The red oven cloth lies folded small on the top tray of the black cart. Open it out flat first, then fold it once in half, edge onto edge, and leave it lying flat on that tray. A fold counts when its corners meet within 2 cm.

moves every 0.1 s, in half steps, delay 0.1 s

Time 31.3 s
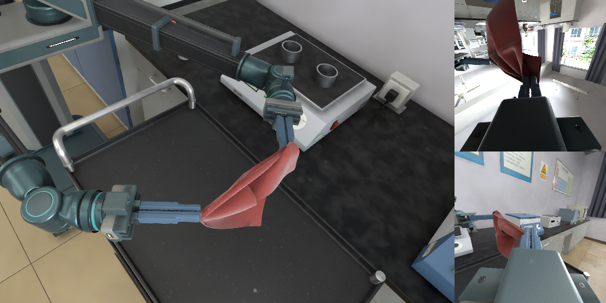C553 R502617303599490496496502400002e423622324 L542617338492491401600502492003e526622413

R462578530500500537500 L470574544536498499500
R454578538500500537500 L460574551536498496500
R448578545501502539500 L455574557536500496500
R446576549501502539500 L451574562538500497500
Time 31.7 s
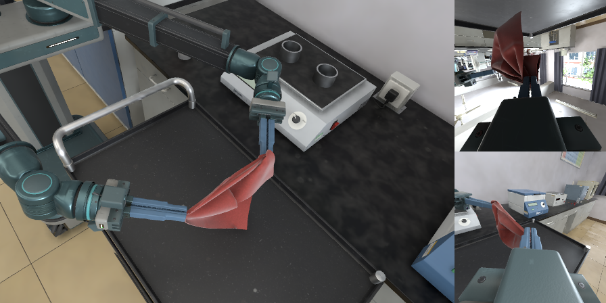C553 R495633311599516496496501400002e417622330 L535634347492517402600502492003e519622420

R445576550501502539500 L450574564538498497500
R443574551501502539500 L448572565536498496500
R442572552501500539500 L446570566536500496500
R443570554501500539500 L446568566538500497500
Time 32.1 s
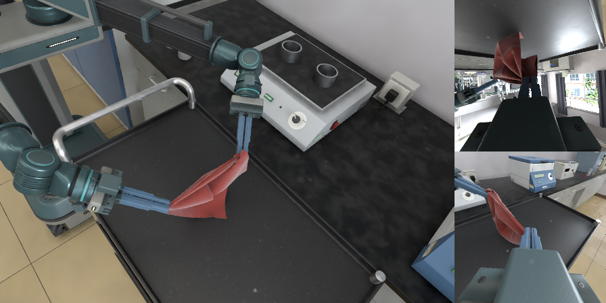C553 R483651324589545496495502400002e409622344 L522651361493546411600502493003e505622429

R443568551499502540500 L447566563538500497500
R446566549499502540500 L451564558539500496500
R451562545499500540500 L455560554539500496500
R455558540501500539500 L459556552536500496500
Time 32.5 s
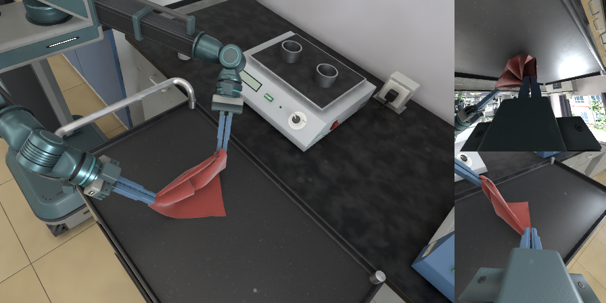C553 R474664334576565497494501400002e408622352 L513664372494566425600502493003e496622431

R457552539500500537500 L460550551536500496500
R455542537500502534500 L461542548534500495500
R455536537499502530500 L461534548530500498500
R458528538500500527500 L462526547526500498500
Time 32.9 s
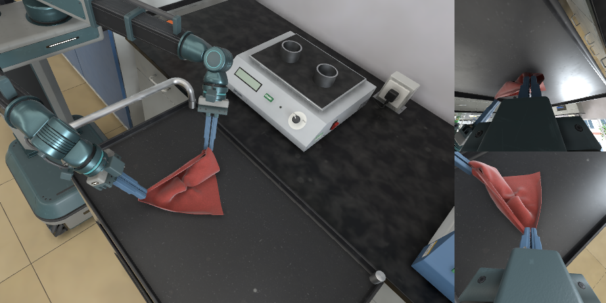C553 R466674342557582498494501400002e411622359 L505674381495582443600501493003e487622430

R460522537499500523500 L464522546523500498500
R460518537500500520500 L463518544520500498500
R462512533500500517500 L466512542516500495500
R474506519 L478506528510500497500
